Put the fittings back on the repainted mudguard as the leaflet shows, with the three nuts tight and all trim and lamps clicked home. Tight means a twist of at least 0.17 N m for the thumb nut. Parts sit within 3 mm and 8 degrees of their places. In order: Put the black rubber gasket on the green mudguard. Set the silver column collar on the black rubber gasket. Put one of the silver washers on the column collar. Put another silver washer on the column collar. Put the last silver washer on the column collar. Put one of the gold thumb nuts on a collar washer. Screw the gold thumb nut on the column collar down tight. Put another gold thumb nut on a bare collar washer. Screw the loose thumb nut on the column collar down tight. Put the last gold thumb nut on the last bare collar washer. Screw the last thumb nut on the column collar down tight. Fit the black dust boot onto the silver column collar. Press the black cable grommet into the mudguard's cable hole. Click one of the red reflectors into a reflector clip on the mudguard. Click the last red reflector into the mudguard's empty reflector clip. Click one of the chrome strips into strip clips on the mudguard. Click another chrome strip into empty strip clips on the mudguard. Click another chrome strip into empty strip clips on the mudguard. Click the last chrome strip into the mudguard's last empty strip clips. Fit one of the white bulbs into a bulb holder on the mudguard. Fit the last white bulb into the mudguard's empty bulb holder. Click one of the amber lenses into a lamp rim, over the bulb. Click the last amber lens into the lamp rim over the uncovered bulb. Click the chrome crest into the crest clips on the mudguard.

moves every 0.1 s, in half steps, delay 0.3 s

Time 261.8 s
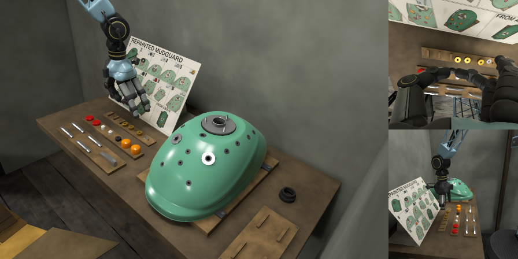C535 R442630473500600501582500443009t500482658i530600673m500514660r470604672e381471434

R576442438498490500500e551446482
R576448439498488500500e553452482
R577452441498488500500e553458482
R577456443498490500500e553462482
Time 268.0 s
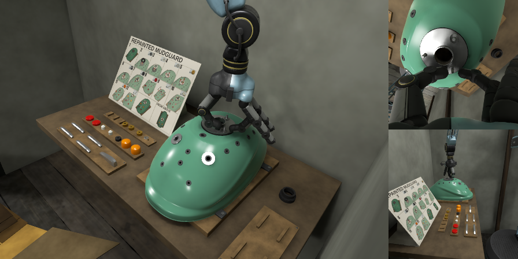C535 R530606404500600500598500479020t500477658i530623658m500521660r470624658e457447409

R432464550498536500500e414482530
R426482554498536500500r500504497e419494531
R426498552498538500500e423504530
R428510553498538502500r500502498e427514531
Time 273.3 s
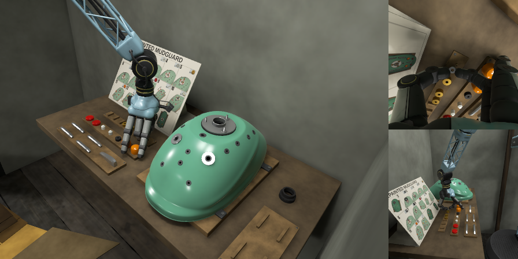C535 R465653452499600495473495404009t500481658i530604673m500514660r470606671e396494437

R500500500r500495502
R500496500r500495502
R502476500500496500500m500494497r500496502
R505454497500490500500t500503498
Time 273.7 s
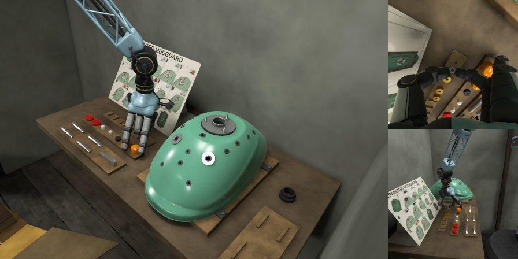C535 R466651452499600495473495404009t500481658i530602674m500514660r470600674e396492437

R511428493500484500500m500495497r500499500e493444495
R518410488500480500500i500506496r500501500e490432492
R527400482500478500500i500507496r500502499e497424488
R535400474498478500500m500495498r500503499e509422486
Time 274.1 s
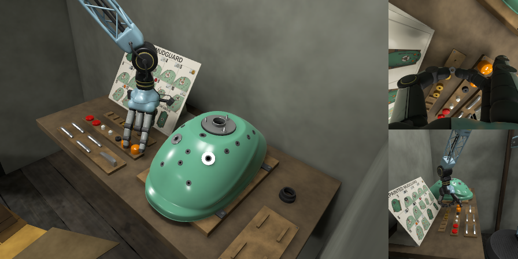C535 R466646451499600495476495403009t500481658i530602674m500514660r470595676e395487437

R544404469498478500500i500506496e517426484
R551412464498478500500e523434483
R558418456498478500500e533442482
R563422453500478500500r500501499e537444481
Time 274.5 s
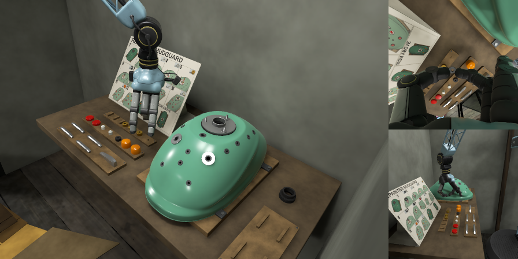C535 R472625447500600495492495400009t500481658i530607671m500513660r470597676e395471435

R570432449500478500500e545452482
R574442446498478500500e553464482
R579456443498478500500e561468480
R582468438498478500500e569478480
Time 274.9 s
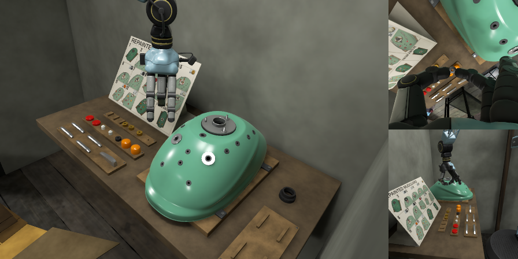C535 R484606439501600496509496401009t500481658i530609669m500514661r470598675e401456430

R584482438498478500500e574490483
R581496442500480500500e575502485
R565510454500484500500
R547518465500488500500
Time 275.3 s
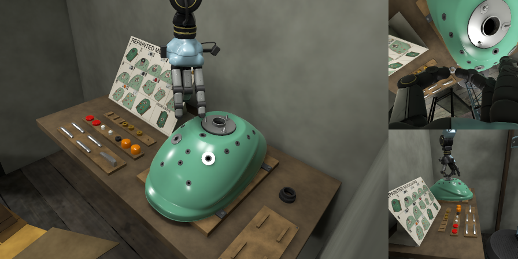C535 R501596426501600495526495404009t500481658i530609669m500514661r470599674e415449426

R524524480500492498500
R509526494500496498500
R502516500
hold
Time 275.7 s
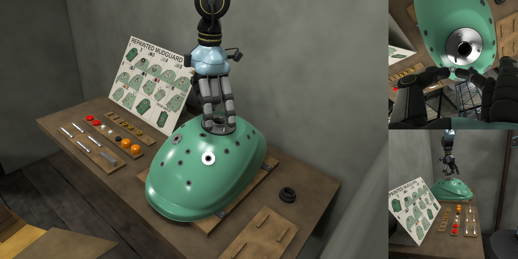C535 R516597416501600495539495408009t500481658i530609669m500514661r470599674e430450423

hold
hold
R498512498505498503500
R499520496509498504500
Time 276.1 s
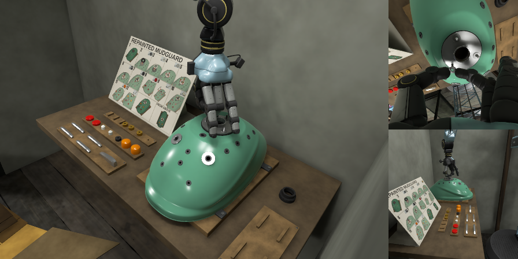C535 R517601415502600495540495409009t500481658i530609669m500514661r470599674e432452423

R501518496509500502500
R500512500
R500506502
hold
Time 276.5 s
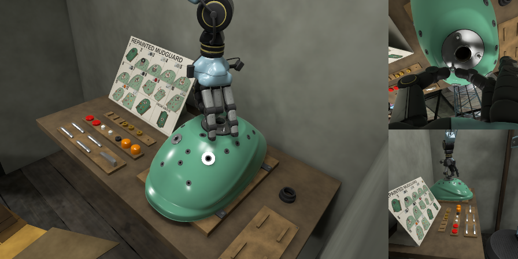C535 R517603414501600498541498409009t500481658i530609669m500514661r470599674e435452422

R502502498
R499502496
R498502498
R498500500
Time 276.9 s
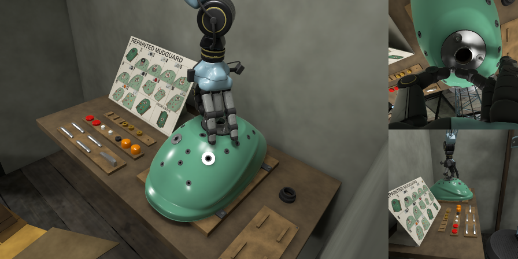C535 R517605415500600500541500409009t500481658i530609669m500514661r470599674e437452421

R498500502
R501500504
R500504502e499510504
R500508498
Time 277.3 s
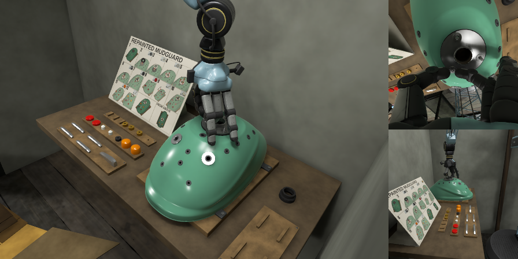C535 R517605414500600500541500409009t500481658i530609669m500514661r470599674e438452421

R500512498
R500512498
hold
hold
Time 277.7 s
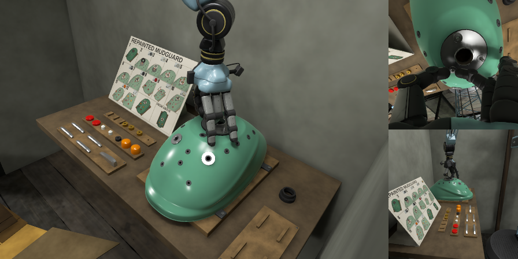C535 R517607415500600500541500409009t500481658i530609669m500514661r470599674e437453422

hold
Rt500501499m500498499r500501500
Rt500499500m500499500r500499500
Rm500501500r500499500
Rt500499500r500499500
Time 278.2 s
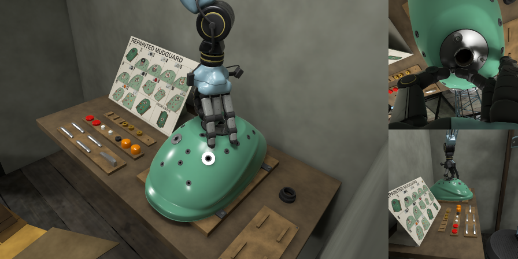C535 R517608414500600500541500409009t500481658i530609669m500514661r470599674e438454422

Rt500498500m500502500
Rm500502500
Rt500495500i500501499m500506500r500501500
Rt500497500i500508494r500513493
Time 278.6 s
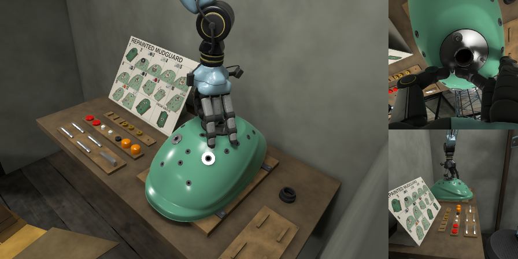C535 R517608414500600500541500409010t500481658i530609669m500514661r470600673e438454422

Rt500498500i500510492m500505499r500515491
Ri500511491m500502499r500516489
Ri500508493r500513490
Ri500506495r500509493
R500492500r500506496
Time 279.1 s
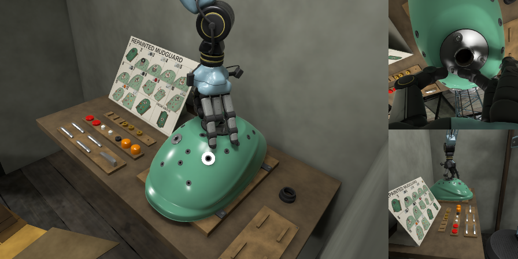C535 R517608414500600500541500409020t500477658i530615665m500520661r470609668e438454422

R498480500i500502498r500504497
R487472507500496500500t500498500m500503500
R473472518500492500500
R458474532500486500500r500502498e456478506
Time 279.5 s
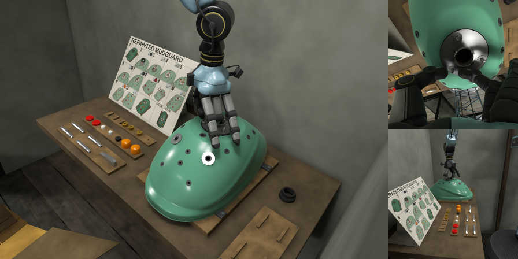C535 R517607414500600500541500409021t500477658i530624658m500521660r470623658e438453422

R440478544498482502500r500504496e443478509
R428484553498478500500r500504496e436478508
R423492559500476500500e434484509
R419504559500476500500r500504496
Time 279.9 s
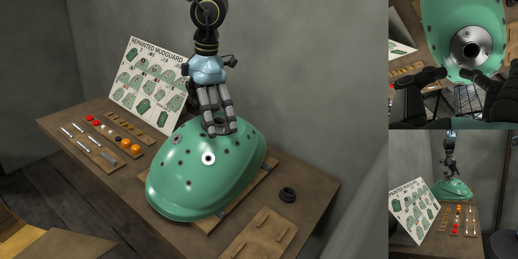C535 R511602418500600500546500411025t500475658i530624657m500523660r470622660e431448422

R419514559500476500500
R419526559500478500500
R423538559500478502500e453520517
R427550556500476502500e459532520
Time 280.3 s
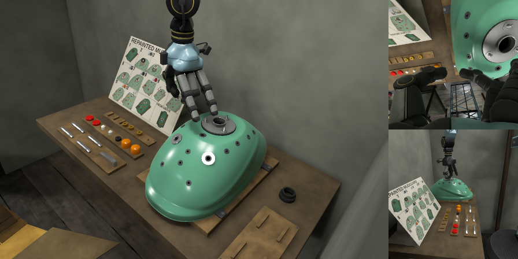C535 R494600431500600500561500421025t500475657i530624657m500523660r470622660e417444423

R432562550500476500500e470538519
R439570547500476500500e478546519
R444578542500476500500e484550520
R453584535502476500500e494556520
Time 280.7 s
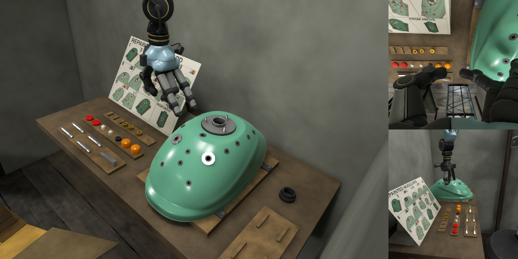C535 R477608443500600500574500433025t500475658i530624657m500523660r470622660e407448427

R462588529502476502500e504564519
R472590523502478502500
R481586517502480500500
R490572509502484500500
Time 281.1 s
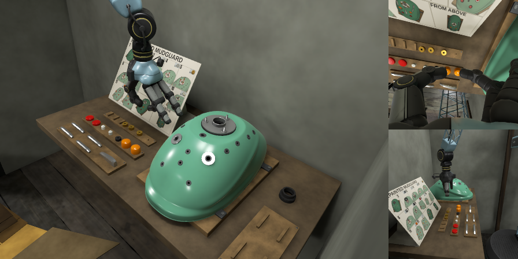C535 R465625453500600499585499448025t500475658i530624657m500523660r470622660e403460432

R494552501502490500500
R500530498502494500500
R502512500
hold
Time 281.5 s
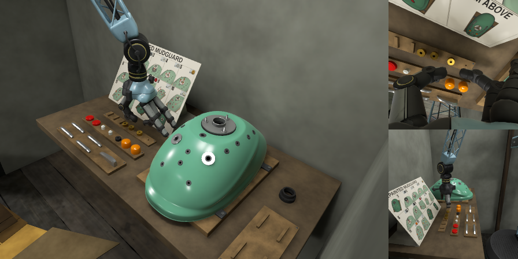C535 R460643457500600499592500462025t500475658i530624657m500523660r470622660e405475435

hold
hold
R496518501e495518503
R493534504
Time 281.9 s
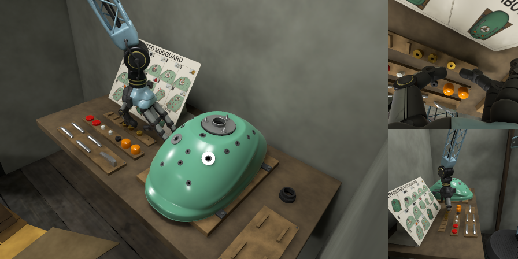C535 R460647457500600500593500465025t500475658i530624657m500523660r470622660e407477435

R495532503
R498516502
R500508498
hold
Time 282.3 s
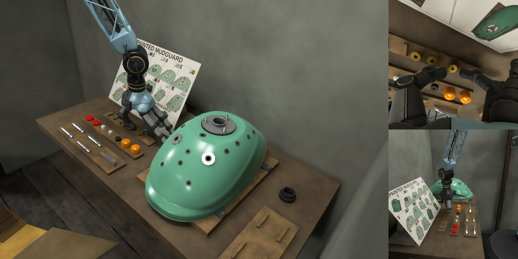C535 R459652457500600500593500464025t500475658i530624657m500523660r470622660e407481436

hold
Rt500502500m500498500r500503497
Rt500505500m500495500
hold
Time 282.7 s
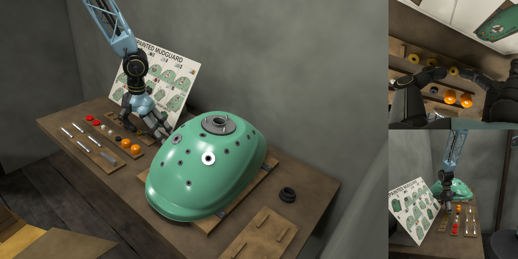C535 R459654457500600500593500464025t500475658i530624657m500523660r470622660e407483436

Rm500495500
Rt500503500m500495500
Rt500503500m500495500
R500498500t500499500m500499499
R500488500t500501498i500497503m500496497r500502499
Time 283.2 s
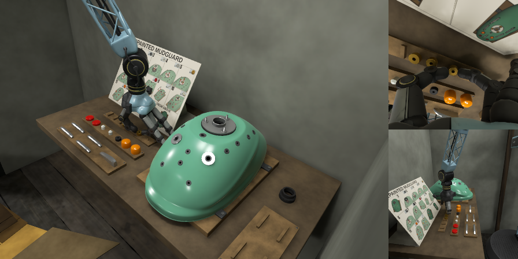C535 R459654457500600500593500464017t500479658i530624657m500519660r470621660e407483436

R500476498i500495504r500499501
R502462498500498500500t500503499i500494505m500495498r500497502
R505450497500496500500t500503499i500492506m500496499r500494505
R513432493500494500500t500502501i500505496m500500502r500504496e490442490
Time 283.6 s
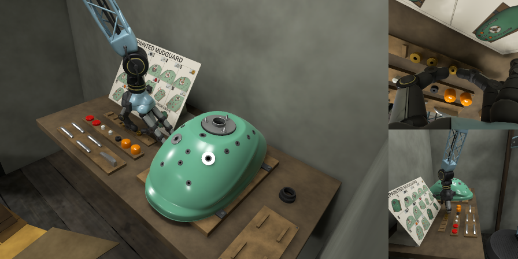C535 R459652457500600500593500464013t500480657i530623658m500516659r470622660e407482436

R519416485498494500500t500504501m500498502e493436487
R528406477498492500500m500498502e500424482
R538404469500492500500t500504501m500496501e511424477
R547410463500492502500t500504500m500495500e517426474
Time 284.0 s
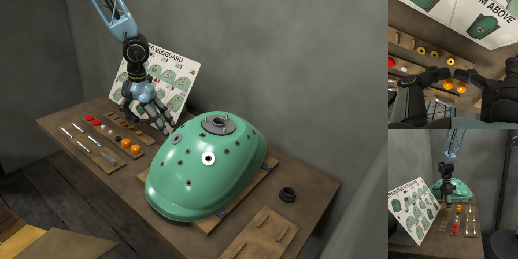C535 R461639456500600500595500468007t500482657i530620661m500512659r470620661e406472434

R554414459498490500500t500504500m500496500e522434472
R560420456498490500500t500504500e528438471
R565424450498492500500t500504500
R568434446498492500500t500501499i500499501m500496498r500499501
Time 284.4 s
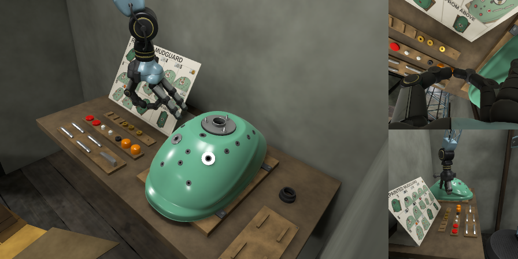C535 R469619449500600501596500474000t500486658i530625657m500508660r470624657e409455429

R570440445498490500500t500503498i500493506m500492496r500495505
R574448446498490500500t500505496m500490494r500493506e543468474
R580452447498492500500t500505497i500492506r500493506e546476475
R583460442500492500500i500492506m500491495r500492506e553480473
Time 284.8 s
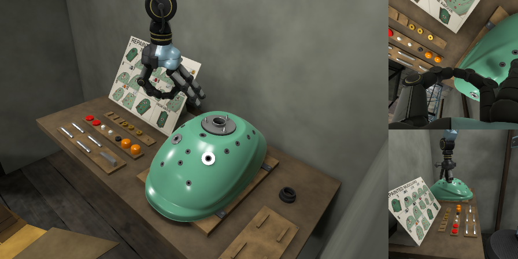C535 R484603438500600500598500480000t500488658i530624657m500508661r470624657e416441422

R584468436500492500500i500492506r500492506
R585476433500492500500i500492505r500492506
R588484435500492500500i500492505r500492505
R588496435498492500500i500492505r500492505e568510476
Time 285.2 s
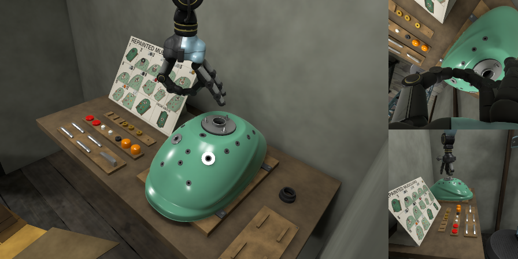C535 R501593426500600500599500487000t500488658i530615665m500507660r470616664e427434416

R584506436498492500500i500492505r500493504e565520481
R568518448500492500500i500492505r500493504e562524482
R552528459500494500500i500493504r500494503
R530536477500496498500r500495502
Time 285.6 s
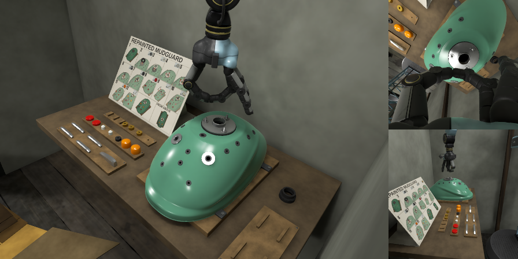C535 R520591411500600500600500494000t500488658i530605671m500507660r470606671e443434409

R510534491r500496502
R500520500r500496502
R498506500i500499500r500496502
Rr500497501
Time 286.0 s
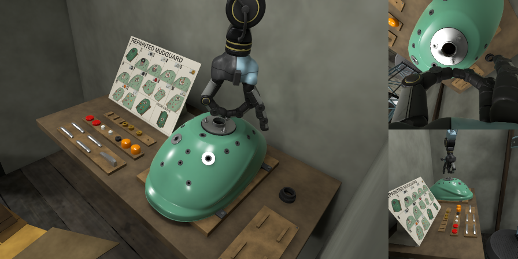C535 R530597404500600500600500498000t500488658i530598675m500507660r470599675e454439406

Ri500499500
R498498502i500499500m500492495
R491490506t500500498i500506497m500498497r500508496
R482482512500504500500t500492500i500519489m500509499r500517491
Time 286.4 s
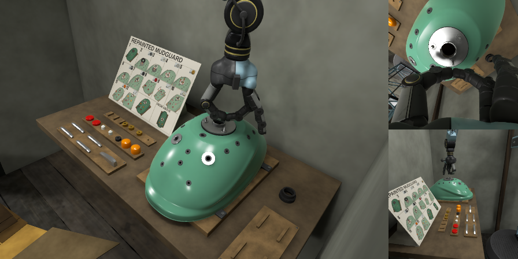C535 R530599404500600500600500498000t500488658i530596676m500507660r470595676e456441406

R465480526500508500500t500486501i500520488m500516500r500526483
R447482539500512500500t500487502i500516489m500515501r500522485
R432486550500516500500t500491500i500514489r500514489e432486528
R423490557500518500500t500496500r500507494e425492531
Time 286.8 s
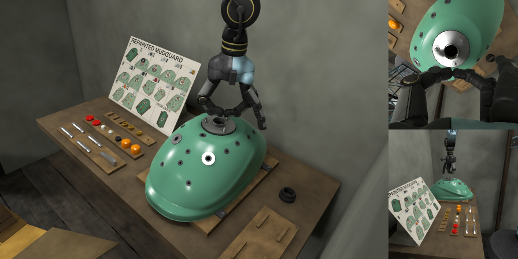C535 R527596406500600500600500496002t500485657i530607670m500510659r470605671e453439407

R417500558500518500500m500502500e427498531
R417510560500518502500
R418518562498516502500
R418522564500516500500
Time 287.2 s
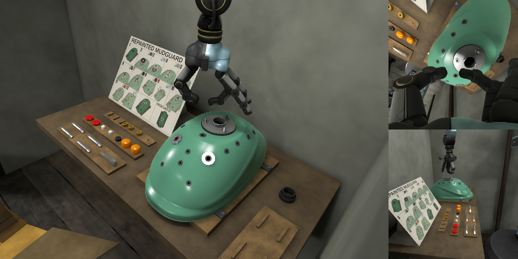C535 R512594417501600500599499483025t500475658i530623658m500523660r470623658e440436412

R420528563500518500500e433522530
R424534561500518500500e435532531
R429544557500516500500e443536529
R430554553500516500500e451542530
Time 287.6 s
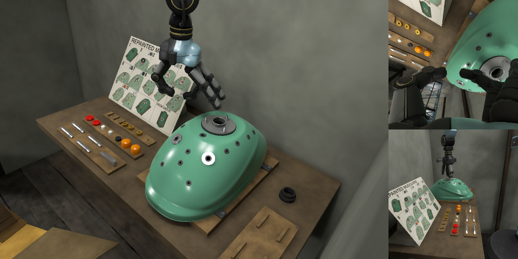C535 R493598431500600500595500470026t500474658i530624657m500524660r470624657e425437418

R431558549502518500500e455546529
R435562548502518500500
R439572547500518500500
R446580543500518500500
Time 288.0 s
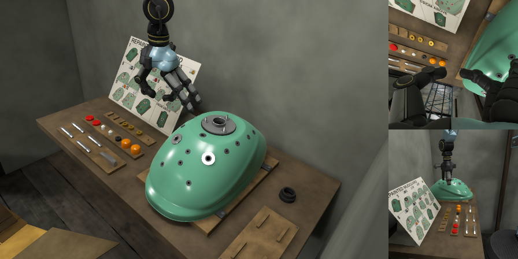C535 R478608443500600499591500458026t500474658i530624657m500524660r470624657e411445425

R453586537502516500500
R460588530502516500500e486574522
R470586519502516500500e492572518
R478580513502514500500e501566514
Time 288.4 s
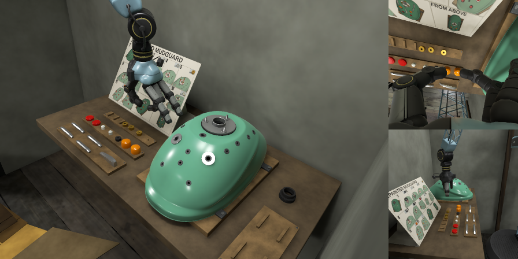C535 R465625453500600499584499445026t500474658i530624657m500524660r470624657e403459431

R491562506502510500500e508548508
R500542500502506500500e512536506
R502520500502504502500e511514502
hold
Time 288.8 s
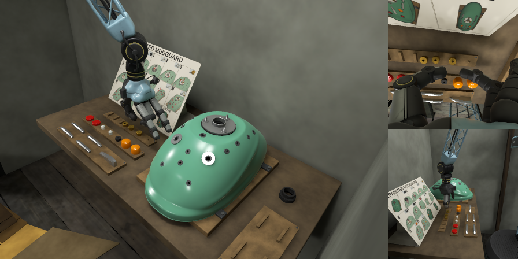C535 R458643457500600499577499436026t500474658i530624657m500524660r470624657e400475435

hold
hold
hold
hold
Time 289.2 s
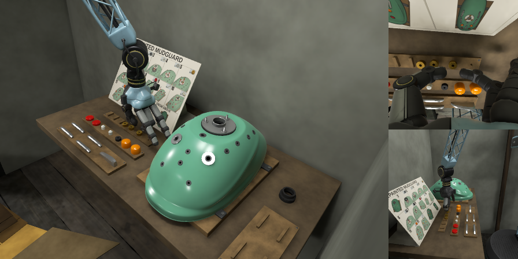C535 R459647457500600500575500434026t500474658i530624657m500524660r470624657e402480436

R502518500
R502536500
R502534500
R502518500
R500506500
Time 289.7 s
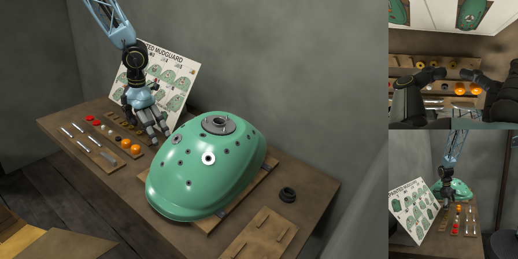C535 R459648457500600500575500434026t500474658i530624657m500524660r470624657e402481436

R500502500
hold
Rt500504500m500497500
Rt500506500m500495500
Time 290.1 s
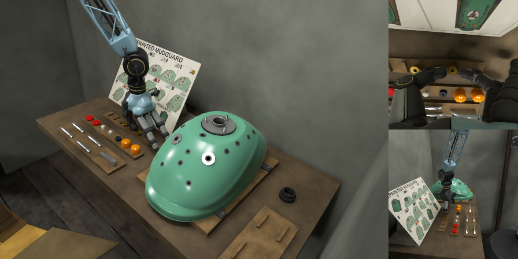C535 R459653457500600500575500434026t500474658i530624657m500524660r470624657e404485437

hold
Rt500504500m500495500
Rt500498500m500495500
Rm500495500
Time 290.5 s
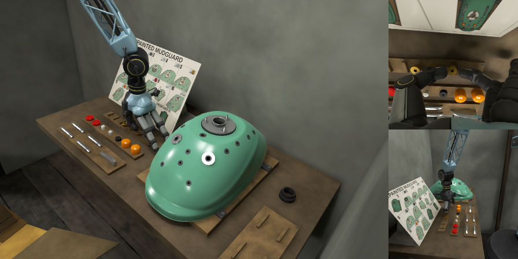C535 R459653457500600500575500434022t500477658i530624657m500522660r470624657e404485437

Rt500500499i500499501m500498499r500499501
Rt500503499i500495504m500497498r500497503
Ri500494505r500495504
Rt500504499i500493506m500495498r500494505
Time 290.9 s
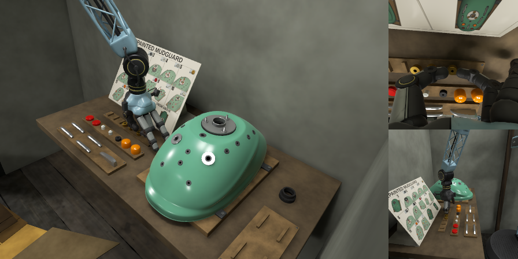C535 R459653457500600500575500434016t500478658i530624657m500516660r470624657e404485437

Ri500494505r500493506
Ri500493505r500494504
Ri500493505r500493505
R500498500r500493505
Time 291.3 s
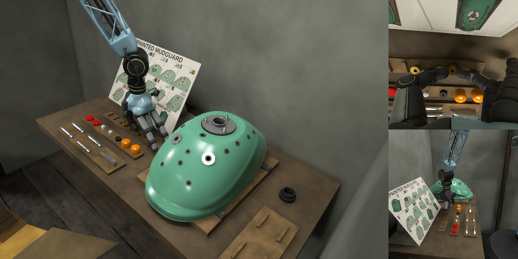C535 R459653457500600500575500434015t500479658i530618662m500517660r470619661e404485437

R502496500
R502494500
R502490500t500504498i500497502m500494497r500497502
R500486500t500505498i500495503m500493497r500495503
